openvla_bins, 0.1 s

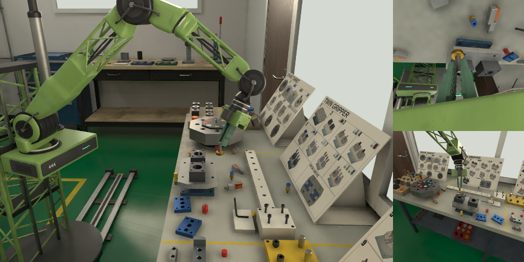R 86 53 1056, -42 90 13, 40 31 -86, 11. Camera 535, 0 -94 -35

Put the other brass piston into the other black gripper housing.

120 121 112 128 126 128 17
